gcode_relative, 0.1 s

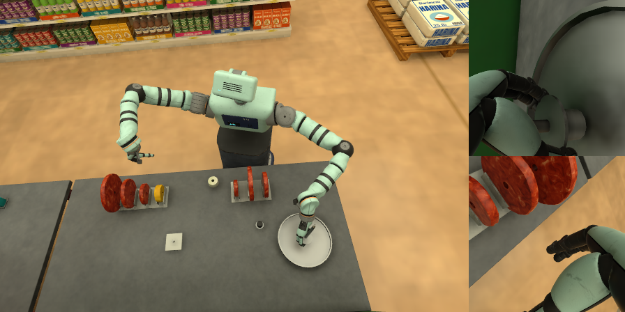R 456 -395 1066, -36 30 -88, 20 -90 -39, 81, tips 13 -10 103, 18 89 104, 3 89 105. L 621 397 848, 14 40 -91, -93 36 2, 47, tips 13 -10 104, 20 -68 105, 5 -71 106. Base. Camera 935 207 2051, -49 -16 -86, -21 98 -6

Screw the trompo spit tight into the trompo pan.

T2 G91 G1 X-0.5 Y0.2 Z0.2 A0.4 B0.1 C-9.1 S32.4
